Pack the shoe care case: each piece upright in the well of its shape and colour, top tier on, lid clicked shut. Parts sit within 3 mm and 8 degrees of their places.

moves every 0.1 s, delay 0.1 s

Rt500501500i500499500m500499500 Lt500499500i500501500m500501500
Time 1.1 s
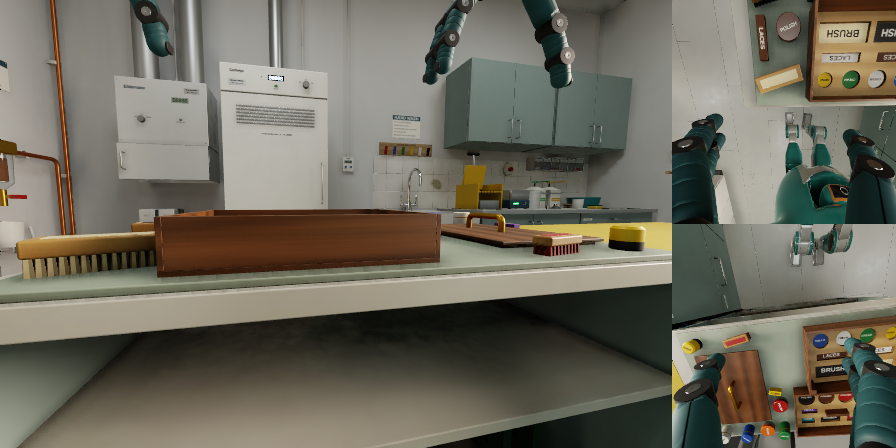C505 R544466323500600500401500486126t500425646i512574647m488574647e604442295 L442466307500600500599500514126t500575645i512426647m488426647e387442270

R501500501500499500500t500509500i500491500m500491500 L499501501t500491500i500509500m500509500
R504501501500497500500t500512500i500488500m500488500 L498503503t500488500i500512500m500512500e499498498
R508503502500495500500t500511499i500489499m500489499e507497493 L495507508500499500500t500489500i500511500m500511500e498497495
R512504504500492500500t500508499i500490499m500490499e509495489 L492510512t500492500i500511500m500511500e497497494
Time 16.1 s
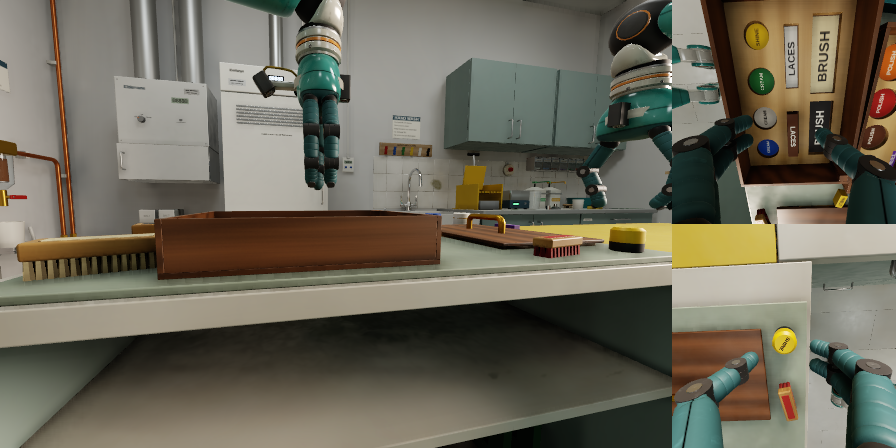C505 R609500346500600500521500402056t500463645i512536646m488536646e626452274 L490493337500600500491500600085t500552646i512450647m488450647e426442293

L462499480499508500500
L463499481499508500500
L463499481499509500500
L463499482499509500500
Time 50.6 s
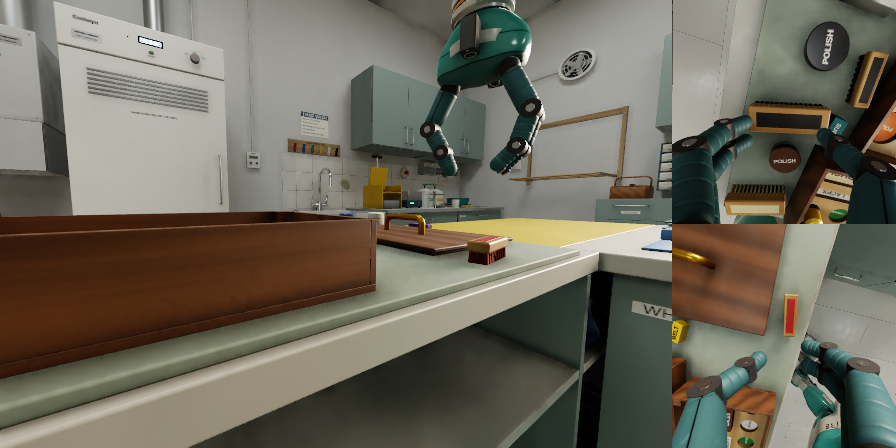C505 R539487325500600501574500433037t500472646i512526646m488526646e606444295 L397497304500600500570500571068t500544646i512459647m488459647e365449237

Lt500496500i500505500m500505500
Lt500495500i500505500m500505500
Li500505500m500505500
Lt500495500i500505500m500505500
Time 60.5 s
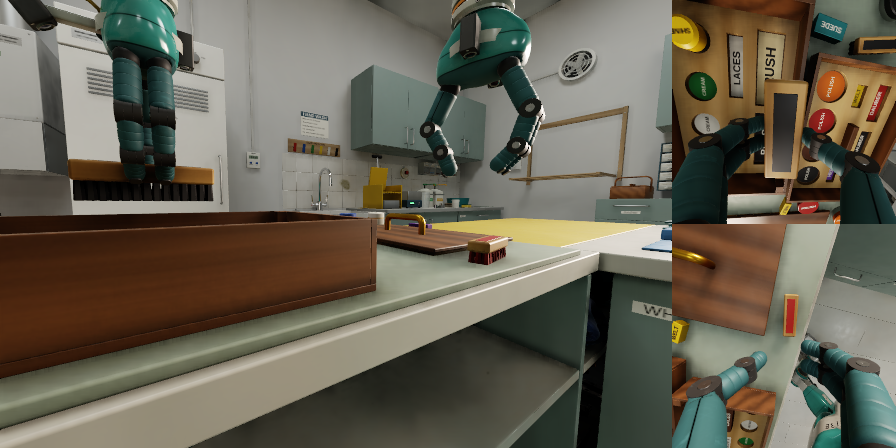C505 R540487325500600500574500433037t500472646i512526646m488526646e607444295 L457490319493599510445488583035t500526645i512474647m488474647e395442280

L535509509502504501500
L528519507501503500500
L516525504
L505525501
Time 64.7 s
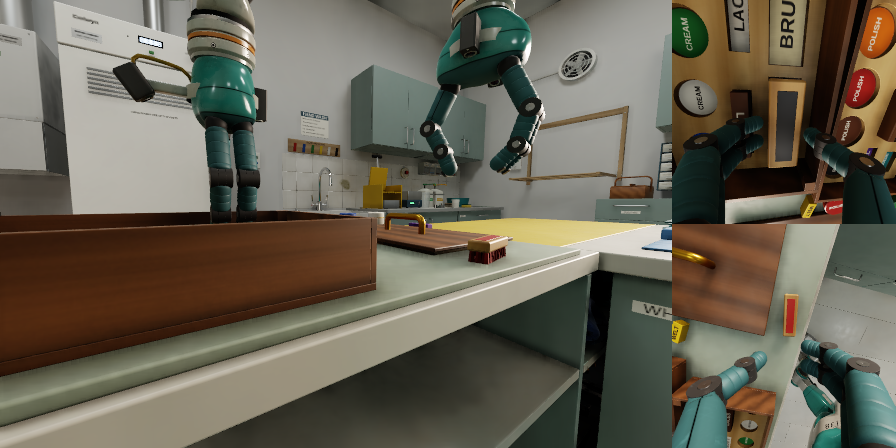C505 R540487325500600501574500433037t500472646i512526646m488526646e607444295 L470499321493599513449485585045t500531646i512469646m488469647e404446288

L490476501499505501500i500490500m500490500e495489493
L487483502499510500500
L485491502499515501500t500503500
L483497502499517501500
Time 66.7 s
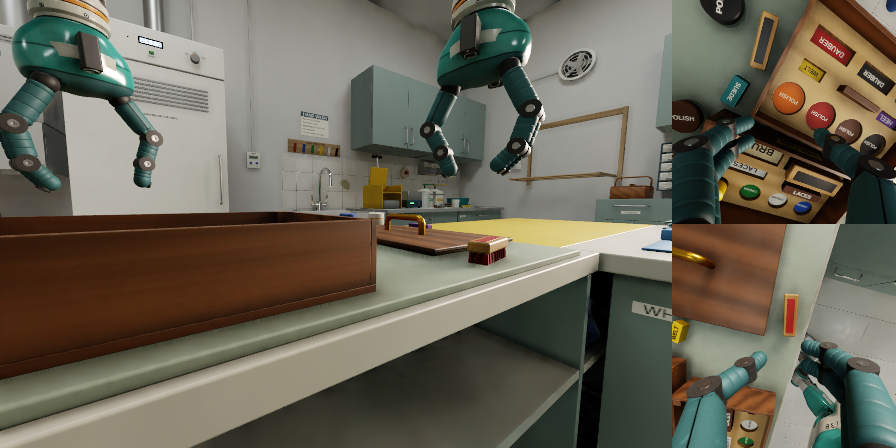C505 R540487325500600501574500433037t500472646i512526646m488526646e607444295 L431491325501600509561492579065t500542646i512460646m488459647e379450268

L482500502499517501500
L481500502499517501500
L480500501499517501500
L481500501499517501500
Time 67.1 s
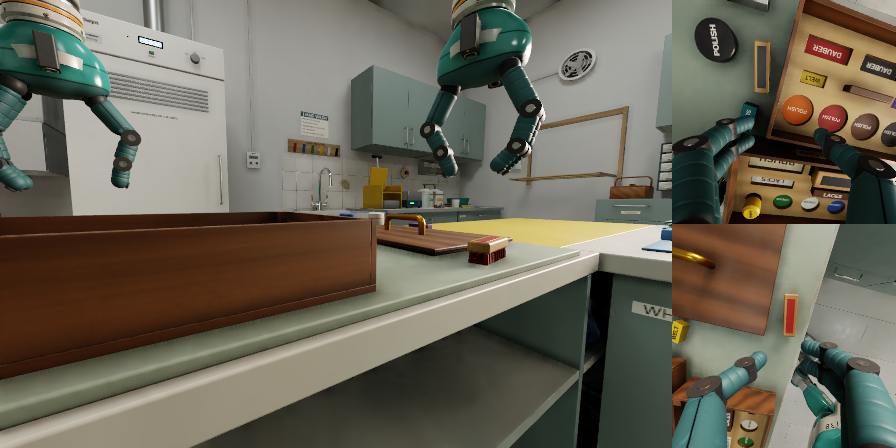C505 R540487325500600501574500433037t500472646i512526646m488526646e607444295 L422491326502600507579494560065t500542646i512460646m488459647e376451264

L481500501499517501500
L481499502499517501500
L481499502499517501500
L480500502499517502500
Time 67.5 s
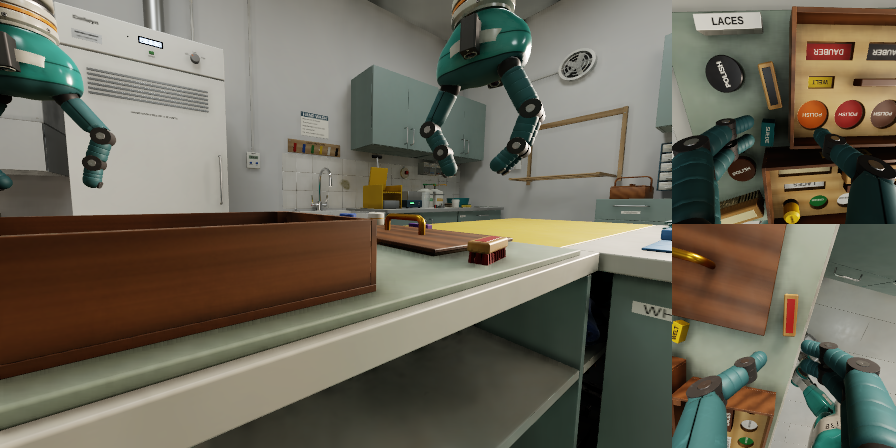C505 R540487325500600501574500433037t500472646i512526646m488526646e607444295 L414491326502600505593496538065t500542646i512460646m488459647e375452262

L480500502499517502500
L480500502499517501500e497498494
L480501502499517501500
L481501502499517501500
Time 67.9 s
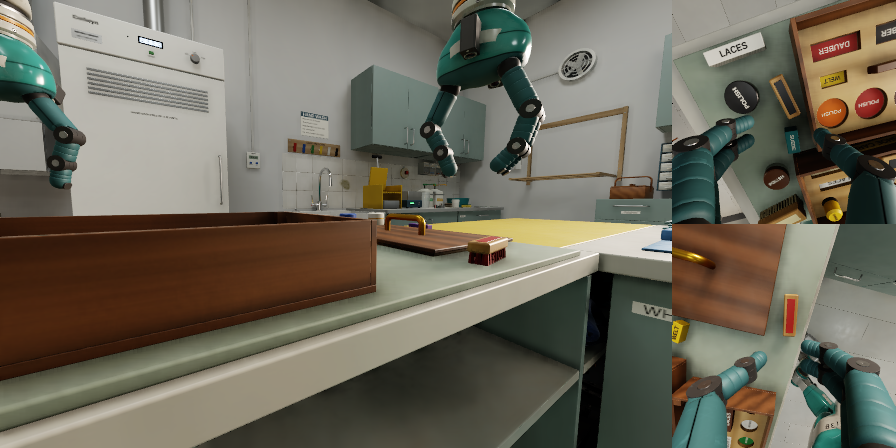C505 R540487325500600501574500433037t500472646i512526646m488526646e607444295 L405491327501600503599498512065t500542646i512460646m488459647e373452260

L482500502499517501500
L481500501499517501500
L480501501499517501500
L482502502499517501500
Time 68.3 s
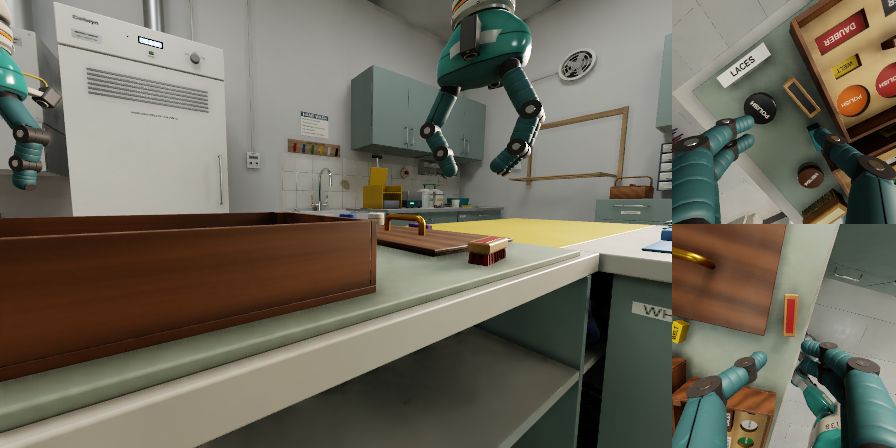C505 R540488325500600501574500433037t500472646i512526646m488526646e607444295 L396492328501600501599500486065t500542646i512460646m488459647e373453259

L485504502500516501500
L487510502500513501500
L487516501499510501500
L492522501
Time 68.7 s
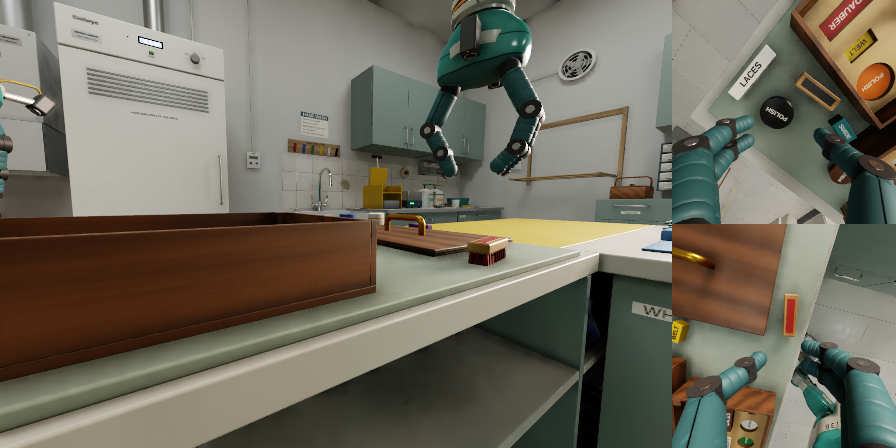C505 R540488325500600501574500433037t500472646i512526646m488526646e607444295 L390496328500600500594500466065t500542646i512460646m488459647e372454258

L497524501500501500500
L499518500
L499511500
hold
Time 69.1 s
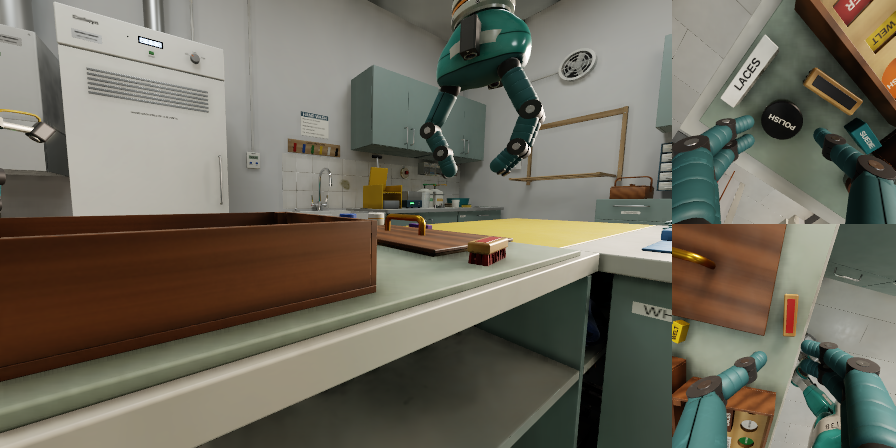C505 R540488325500600501574500433037t500472646i512526646m488526646e607444295 L389504329500600500594500465065t500542646i512460646m488459647e371457257

L500502500
hold
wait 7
L500501500
L500503500
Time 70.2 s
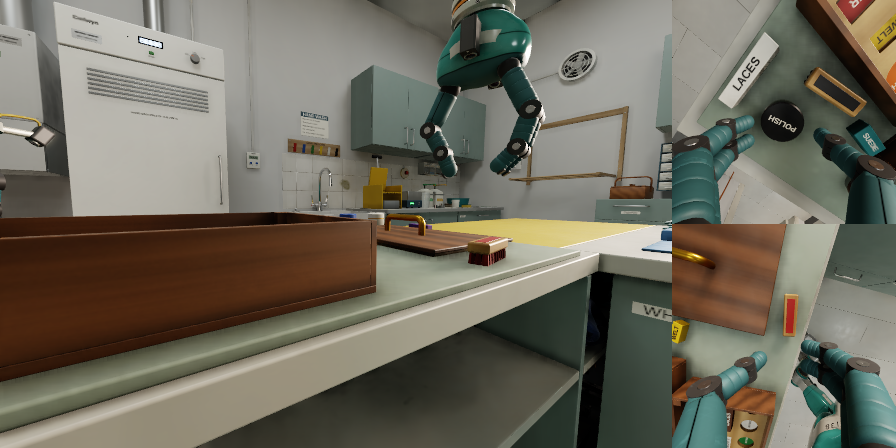C505 R540488325500600501574500433037t500472646i512526646m488526646e607444295 L389505329500600500594500465065t500542646i512460646m488459647e371457257

L500504500500501500500
L500505500
L500506501
L500506501
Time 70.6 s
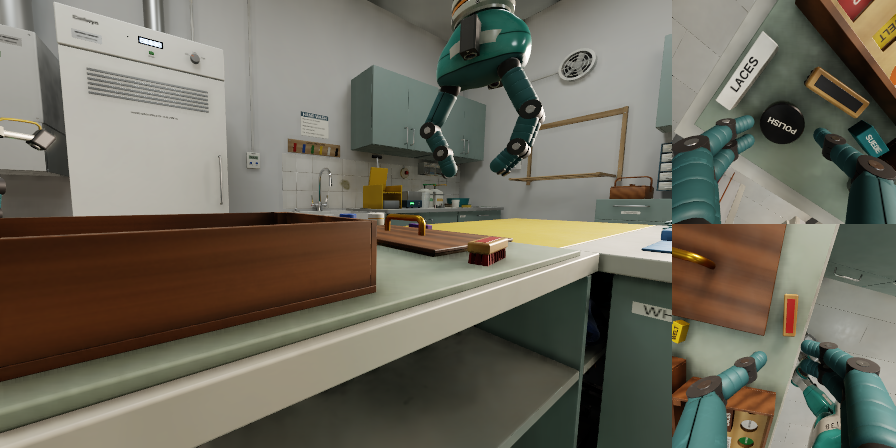C505 R540488325500600501574500433037t500472646i512526646m488526646e607444295 L389506329500600500593500464065t500542646i512460646m488459647e371458257

L500506501
L500506501
L501506500
L501505500
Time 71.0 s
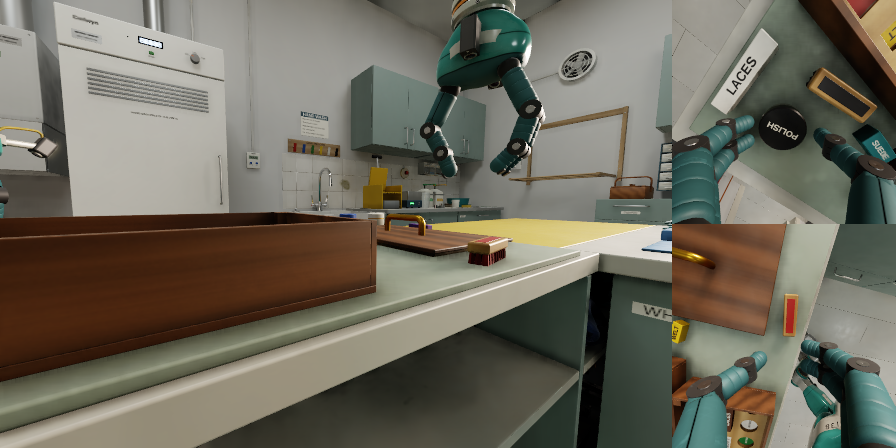C505 R540488325500600501574500433037t500472646i512526646m488526646e607444295 L389509329500600500593500465065t500542646i512460646m488459647e370459257

L500504501500500499500
L500503501
hold
hold
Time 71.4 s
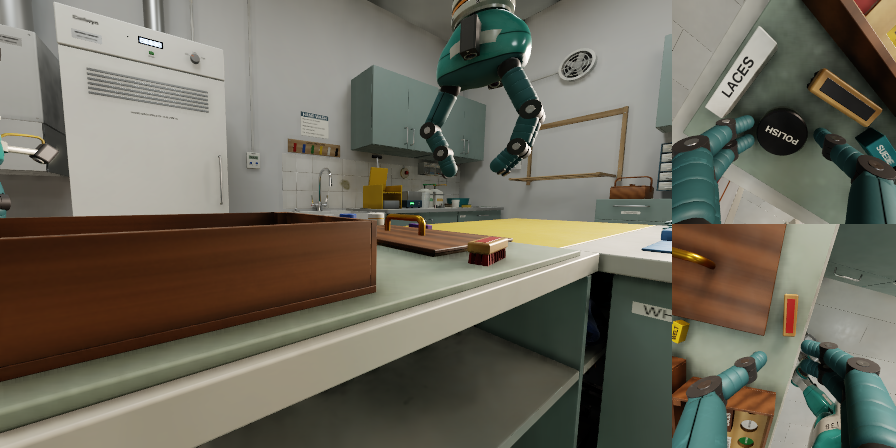C505 R540488325500600501574500433037t500472646i512526646m488526646e607444295 L389511329500600500593500464065t500542646i512460646m488459647e370459257

Lt500498500i500503500m500502500
Lt500495500i500505500m500505500
Li500505500
Lt500495500i500505500m500505500
Lt500495500i500505500m500505500
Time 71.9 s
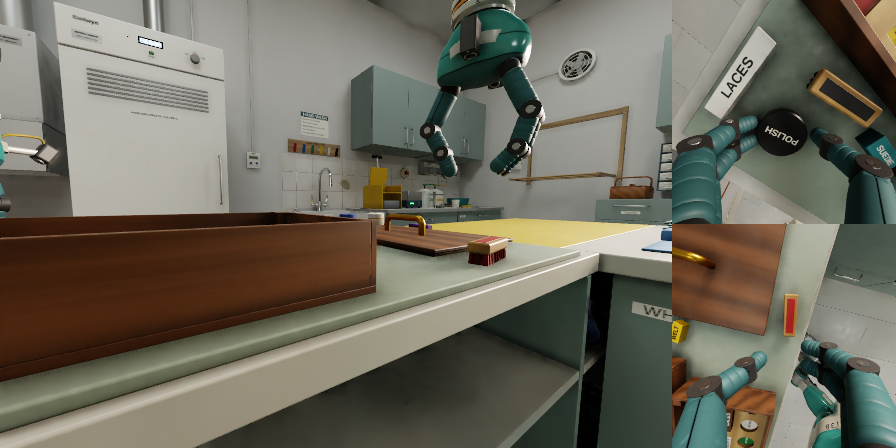C505 R540488325500600501574500433037t500472646i512526646m488526646e607444295 L389511329500600500593500464055t500536646i512465647m488464647e370459257

Lt500495500i500505500m500505500
Lt500495500i500505500m500505500
Lt500497500i500501500m500502500
Lt500493498i500504499m500504499
Lt500489497i500508498m500508498
Lt500488497i500509498m500509498
Li500509498m500510498
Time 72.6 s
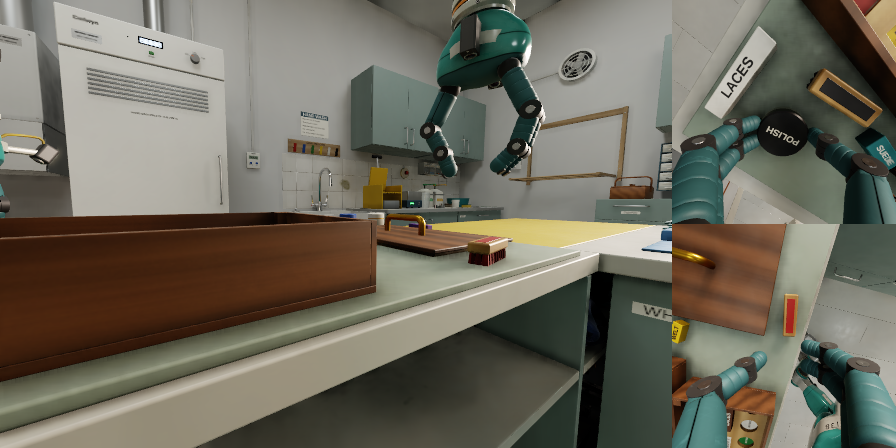C505 R540488325500600501574500433037t500472646i512526646m488526646e607444295 L389511329500600500593500464049t500533645i512467646m488467647e370459257

hold
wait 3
L500497500
L500492500
L500485500
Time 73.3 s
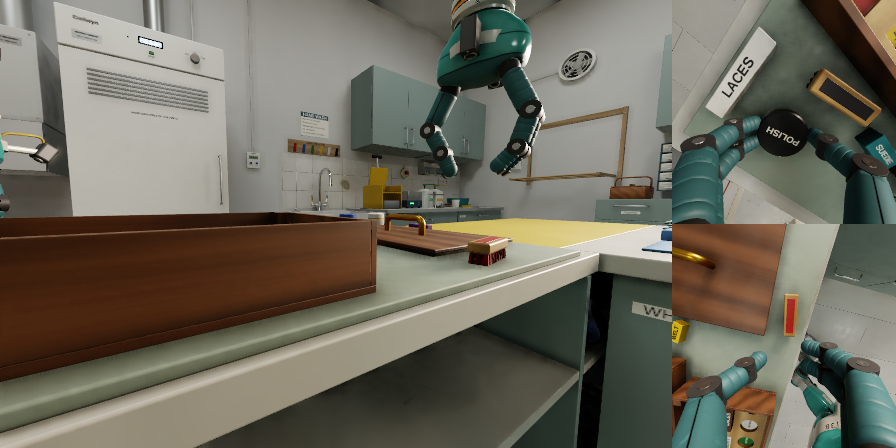C505 R540488325500600501574500433037t500472646i512526646m488526646e607444295 L389509329500600500593500464049t500533645i512468646m488467646e371459257

L501478500
L505472501e504488502
L511470502
L523478506
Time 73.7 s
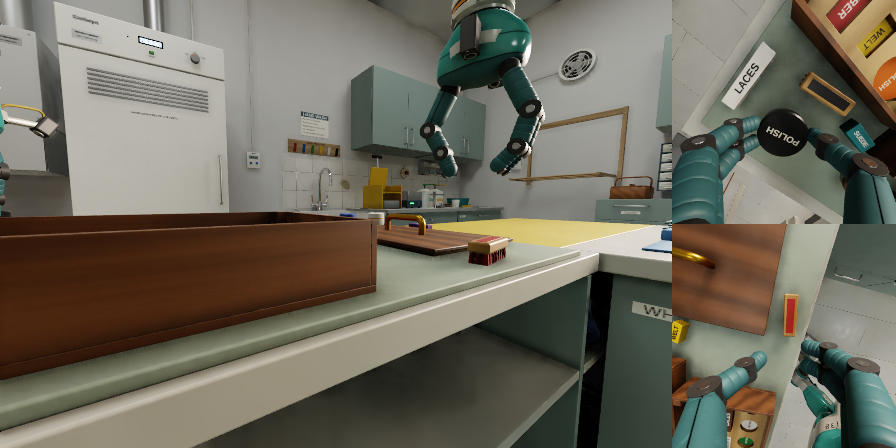C505 R540487325500600500574500433037t500472646i512526646m488526646e607444295 L392498330501600500593500464049t500533645i512468646m488467646e372454259

L534490511
L538497514
L538500514
L538500514
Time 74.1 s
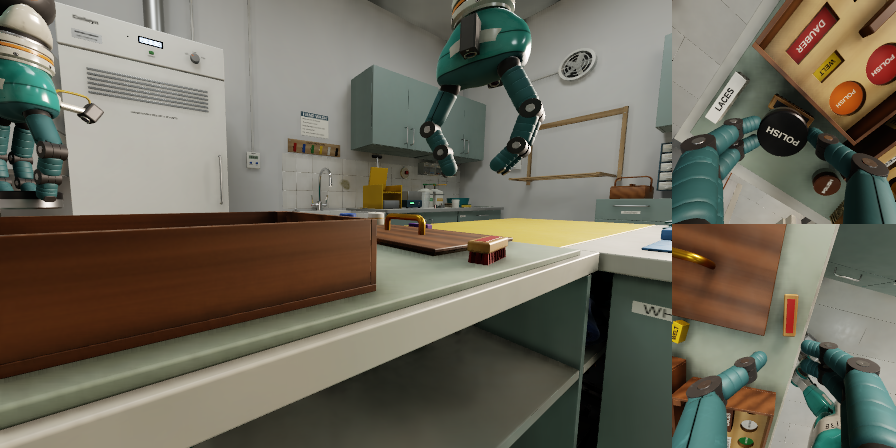C505 R540487325500600501574500433037t500472646i512526646m488526646e607444295 L407495335500600500593500464049t500533645i512468646m488467646e378454268

L539500514
L539499513
L539499512
L538499511
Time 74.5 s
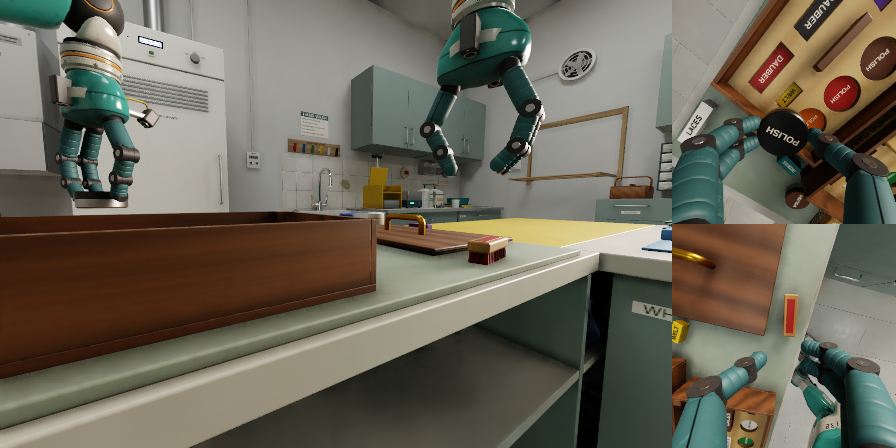C505 R540487325500600501574500433037t500472646i512526646m488526646e607444295 L425495341500600500593500464049t500533645i512468646m488467646e388455279

L536499512
L537500512e525495518
L539501512e527495518
L540500511e529499519
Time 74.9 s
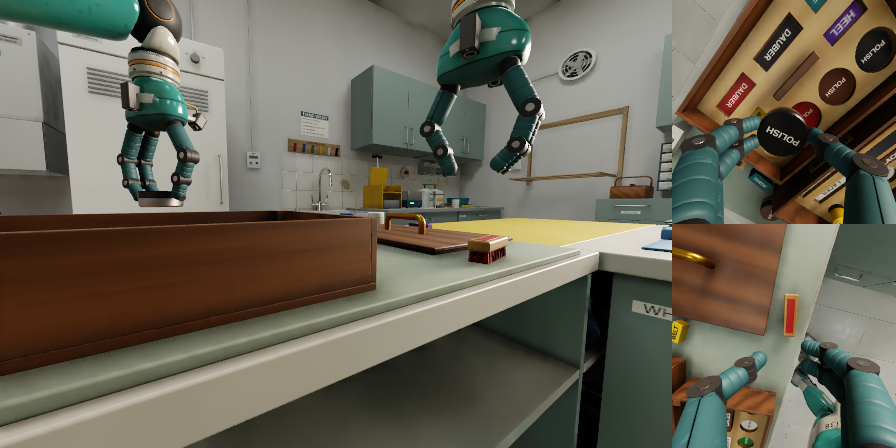C505 R540487325500600500574500433037t500472646i512526646m488526646e607444295 L441495346500600500594500465049t500533645i512468646m488467646e399453287

L540500511501501500500
L538501511
L538499512
L538499513
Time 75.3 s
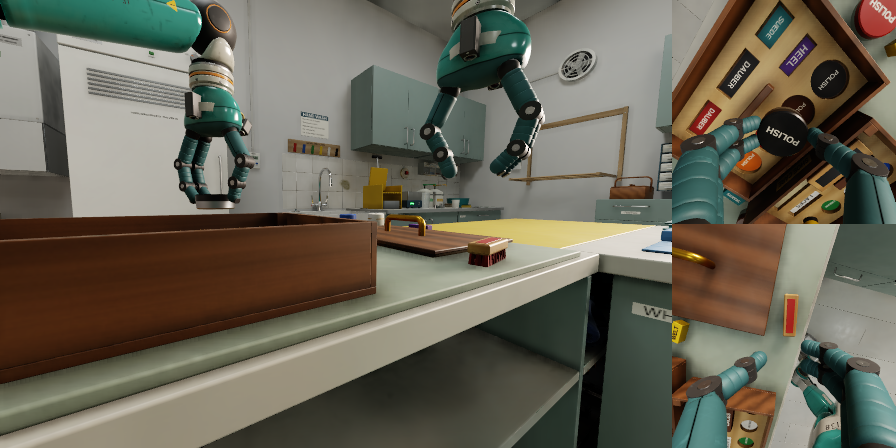C505 R540488325500600501574500433037t500472646i512526646m488526646e607444295 L459495351500600500593500464049t500533645i512468646m488467646e413454294

L538502513
L535508512
L529514510
L518519506
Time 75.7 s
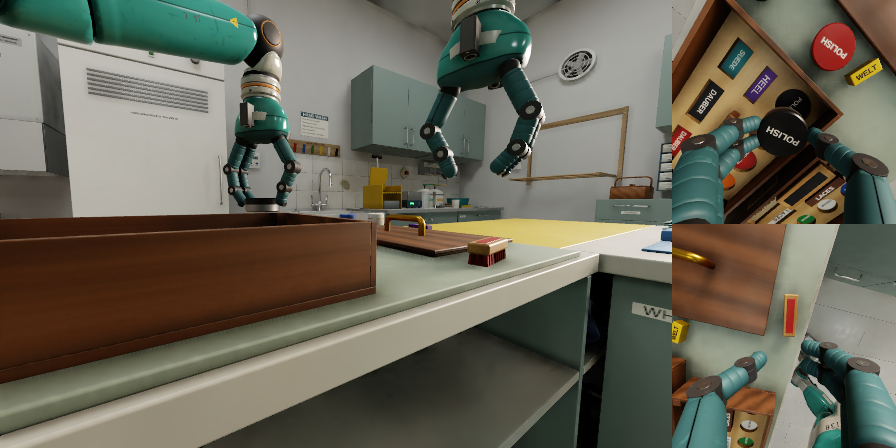C505 R540488325500600501574500433037t500472646i512526646m488526646e607444295 L474499356500600500593500464049t500533645i512468646m488467646e429455299

L508521503
L502516501
L500511500
hold
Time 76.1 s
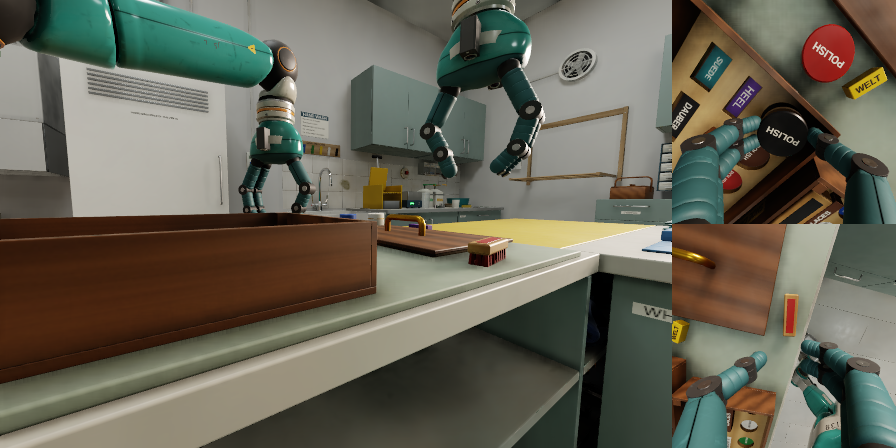C505 R540488325500600501574500433037t500472646i512526646m488526646e607444295 L476506357500600500593500464049t500533645i512468646m488467646e429459299

L500501500
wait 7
L499500500
L498502499499499500500
L498503499
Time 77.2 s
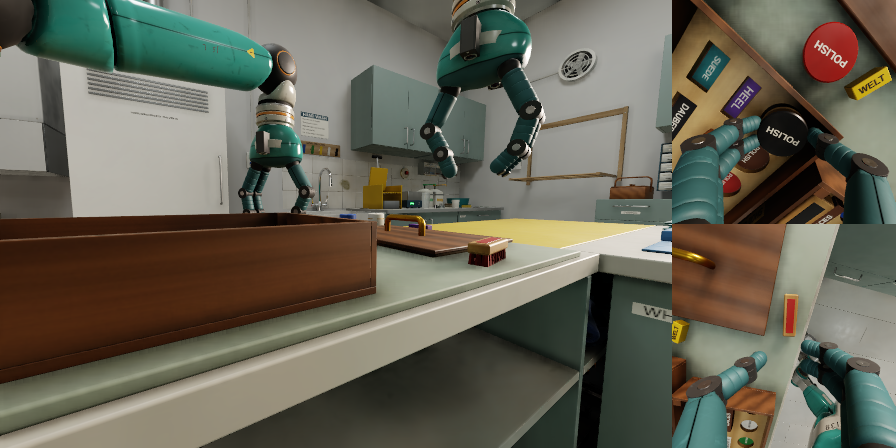C505 R540488325500600501574500433037t500472646i512526646m488526646e607444295 L476506357500600500593500464049t500533645i512468646m488467646e429459299

L499503500
L500503500
L500503500
L500503500
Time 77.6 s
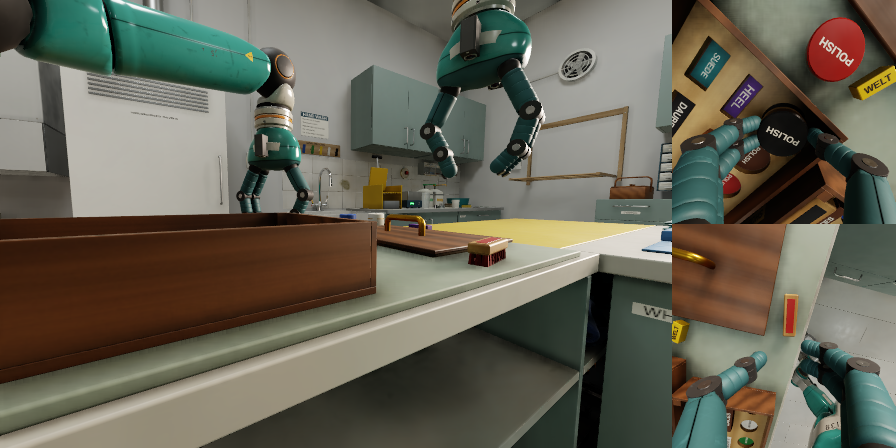C505 R540488325500600501574500433037t500472646i512526646m488526646e607444295 L475508357500600500594500465049t500533645i512468646m488467646e429460299

L500503499
L500503499
L499503500
L499503500
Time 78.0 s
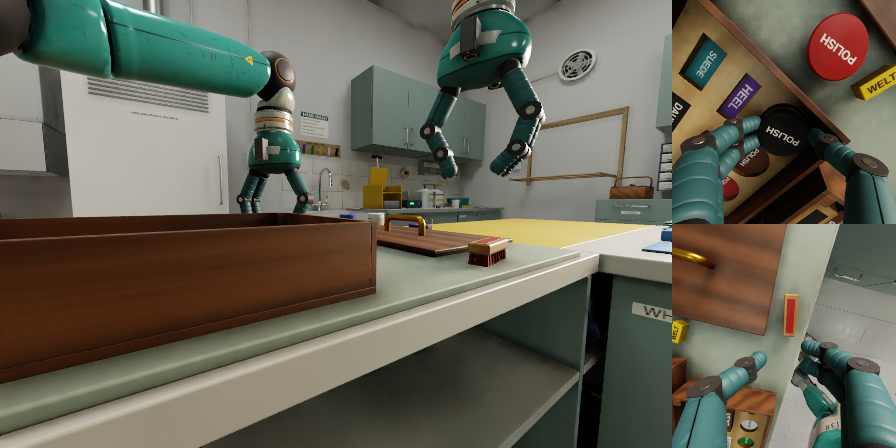C505 R540488325500600501574500433037t500472646i512526646m488526646e607444295 L475509356500600500594500465049t500533645i512468646m488467646e428460299

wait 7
Lt500493498i500505499m500506499
Lt500499500i500501500m500501500
Lt500501500i500499500m500499500
Lt500502500i500497500m500497500
Lt500502500i500497500m500497500
Lt500502500
Lm500499500
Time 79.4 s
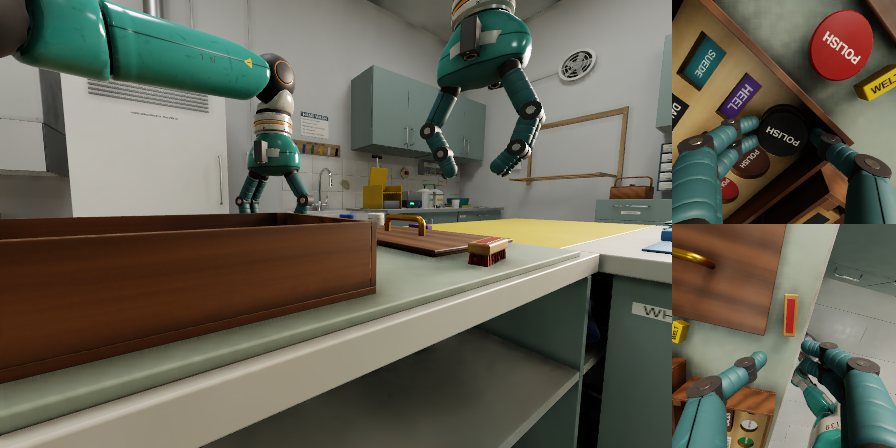C505 R540488325500600501574500433037t500472646i512526646m488526646e607444295 L475510356500600500594500465056t500537645i512464646m488464646e428461299

hold
Lt500501500
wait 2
L500496500
L501491499
L501484499
L499478499t500504500i500495500m500496500
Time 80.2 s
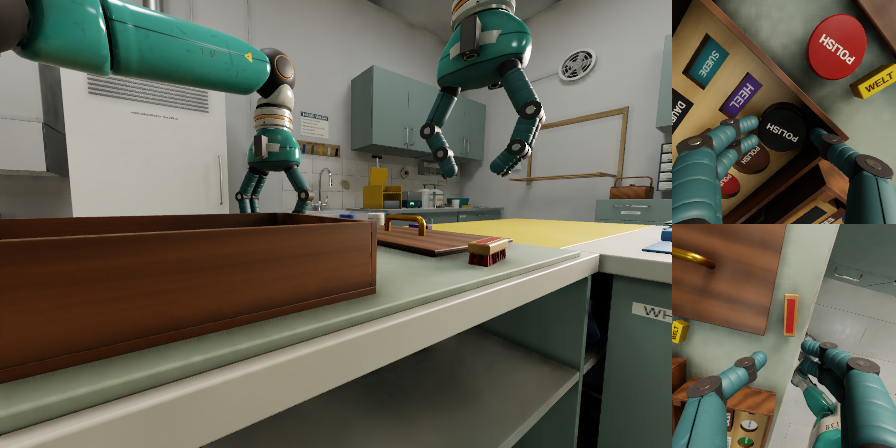C505 R540488325500600501574500433037t500472646i512526646m488526646e607444295 L475506356500600500594500465057t500537645i512464646m488464646e429459299

L496472496500501500500t500505500m500495500
L491470491t500504500m500496500
L483479483500503500500
L476490475500505500500
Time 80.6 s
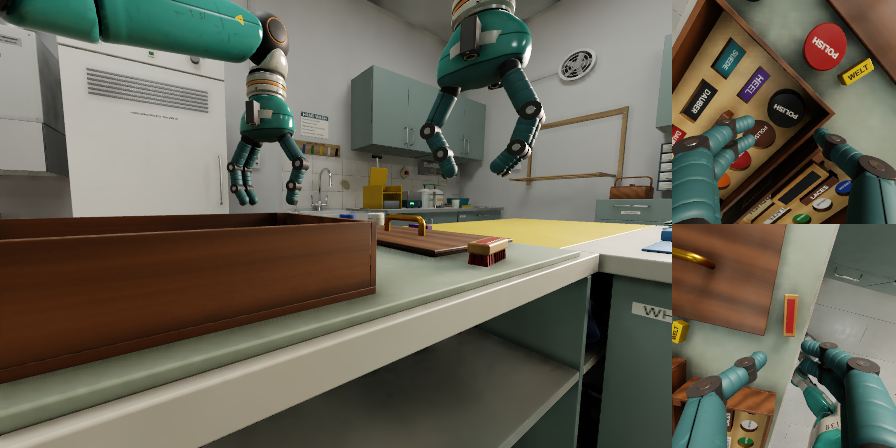C505 R540488325500600501574500433037t500472646i512526646m488526646e607444295 L472495353500600500593500463065t500542645i512460646m488460646e427454298

L473498471500505500500
L472500470499505500500
L472500470499505500500
L472500471499505500500
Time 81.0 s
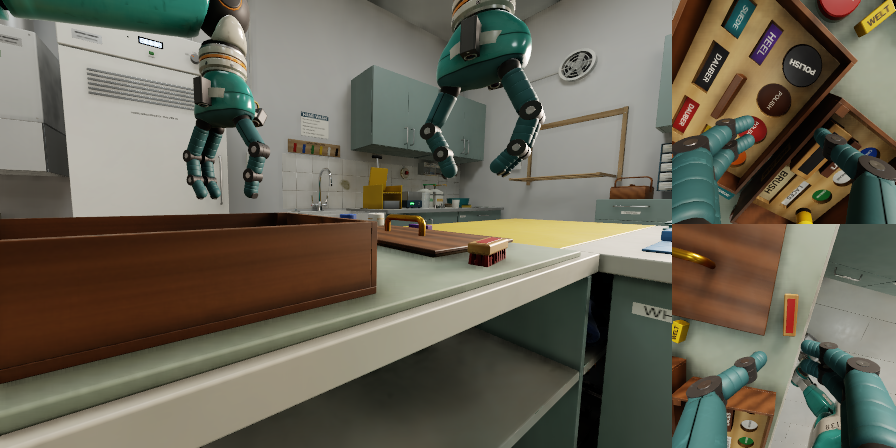C505 R540488325500600501574500433037t500472646i512526646m488526646e607444295 L461494341500600500590500456065t500542645i512460646m488459646e409454292

L472501471499505500500
L473501471499504500500e468498477
L473501471499504500500
L472499471500505500500
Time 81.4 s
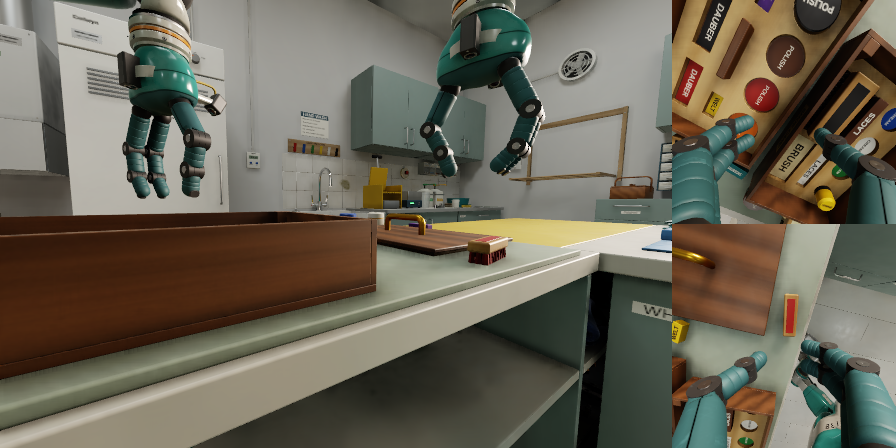C505 R540488325500600500574500433037t500472646i512526646m488526646e607444295 L447494326500600500586500449066t500542645i512460646m488459646e390453280

L472498471500505500500
L472499471499505500500
L474500471499505500500
L475500470499505500500
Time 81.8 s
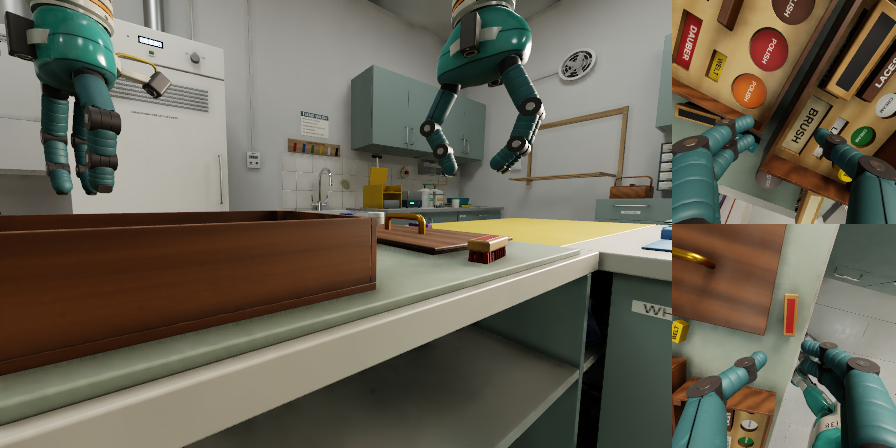C505 R540487325500600501574500433037t500472646i512526646m488526646e607444295 L434493313500600501582500442066t500542645i512460646m488459646e378453267

L474500470499505500500
L473500470499505500500
L472500471500505500500
L472501472500504500500
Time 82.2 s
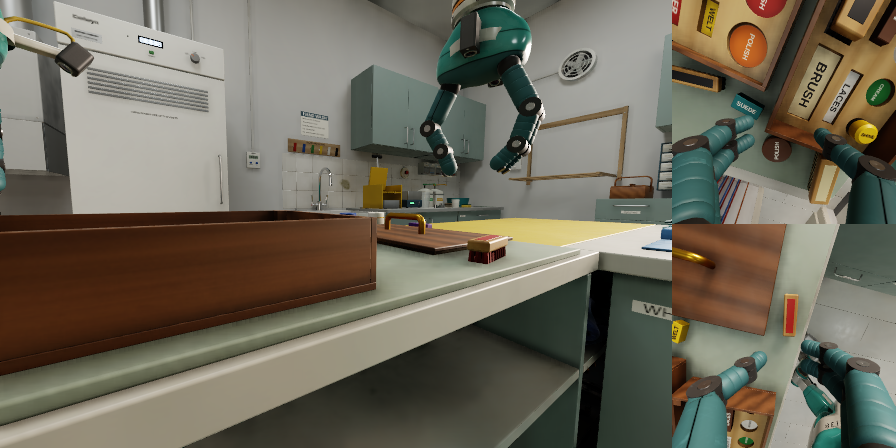C505 R540487325500600501574500433037t500472646i512526646m488526646e607444295 L422493300500600501577500436066t500542645i512460646m488459646e369451250

L475506473499504501500
L479513477499504500500
L486519486
L494521494
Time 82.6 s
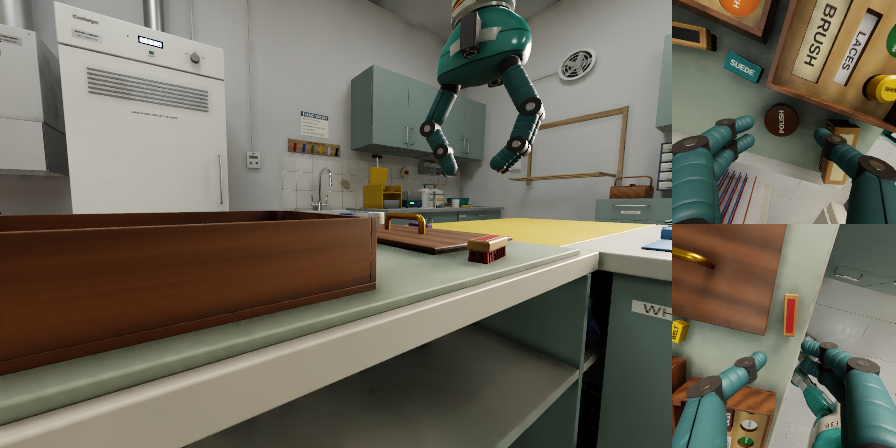C505 R540487325500600501574500433037t500472646i512526646m488526646e607444295 L413498290500600500574500432066t500542645i512460646m488459646e365450235

L499517499
L500511500
L500506500
hold
